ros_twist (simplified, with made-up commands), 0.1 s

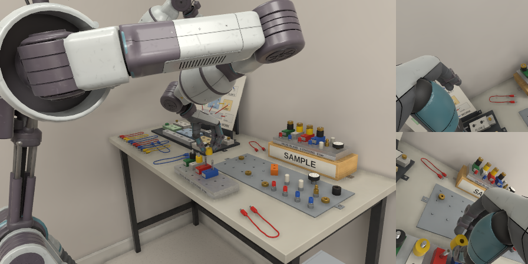R 563 -21 981, 4 -1 -100, 96 -27 4, 19, tips 22 39 153, 34 78 155, 9 78 154. L 752 160 1325, 0 0 -100, -100 0 0, 119, tips 22 14 152, 30 -130 154, 6 -130 154. Camera -126 -869 1372, 58 76 -29, 78 -62 -7

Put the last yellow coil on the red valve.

right_twist: {linear: {x: -0.025, y: 0.023, z: -0.006}, angular: {x: 0.00, y: 0.00, z: 0.00}}
right_gripper: {position: 0.004}
right_thumb: {thumb_x: 0.000, thumb_y: 0.000, thumb_z: 0.000}
right_index: {index_x: 0.000, index_y: 0.000, index_z: 0.000}
right_middle: {middle_x: 0.000, middle_y: 0.000, middle_z: 0.000}
left_twist: {linear: {x: 0.000, y: -0.001, z: 0.000}, angular: {x: 0.00, y: 0.00, z: 0.00}}
left_gripper: {position: 0.119}
left_thumb: {thumb_x: 0.000, thumb_y: 0.000, thumb_z: 0.000}
left_index: {index_x: 0.000, index_y: 0.000, index_z: 0.000}
left_middle: {middle_x: 0.000, middle_y: 0.000, middle_z: 0.000}
